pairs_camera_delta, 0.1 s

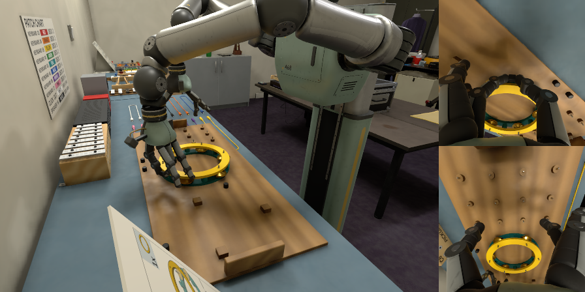R -145 -119 946, 0 90 43, 93 -16 32, 100, tips 0 -60 145, 23 100 131, 0 58 147, -23 103 129. L -155 66 690, 3 91 41, -83 -21 52, 8, tips 0 14 145, 23 -78 145, 0 -12 147, -23 -84 143. Base. Camera 1239, 0 -90 -43

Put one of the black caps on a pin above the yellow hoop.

R: position x=+0 y=+0 z=+0 rotation rx=+0.1 ry=+0.0 rz=+0.0 grip=+1 thumb thumb_x=+0 thumb_y=+0 thumb_z=+0 index index_x=+0 index_y=+3 index_z=-3 middle middle_x=+0 middle_y=+0 middle_z=+0 ring ring_x=+0 ring_y=+0 ring_z=+0 | L: position x=+17 y=-7 z=-14 rotation rx=+0.0 ry=+0.0 rz=-0.1 grip=-8 thumb thumb_x=+0 thumb_y=-7 thumb_z=-2 index index_x=+0 index_y=+0 index_z=+0 middle middle_x=+0 middle_y=+11 middle_z=-4 ring ring_x=+0 ring_y=-5 ring_z=-4 | base forward=+0 left=+0 turn_left=+0.0
